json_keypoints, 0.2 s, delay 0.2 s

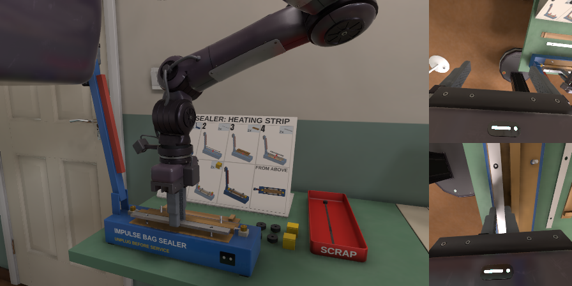R 333 -100 87, 0 0 -100, 100 -2 0, 15. L 494 289 401, 0 0 -100, 0 -100 0, 110. Base. Camera -130 -349 341, 92 33 -18, 34 -94 0
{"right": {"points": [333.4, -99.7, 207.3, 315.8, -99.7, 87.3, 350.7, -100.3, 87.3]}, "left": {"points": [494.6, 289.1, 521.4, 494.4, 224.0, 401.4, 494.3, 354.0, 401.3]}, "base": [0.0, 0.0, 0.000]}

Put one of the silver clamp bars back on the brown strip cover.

{"right": {"points": [333.1, -99.2, 203.4, 318.7, -99.3, 83.4, 347.4, -99.7, 83.4]}, "left": {"points": [494.5, 289.2, 521.4, 494.4, 224.2, 401.4, 494.3, 354.2, 401.4]}, "base": [0.2, -0.1, 0.000]}
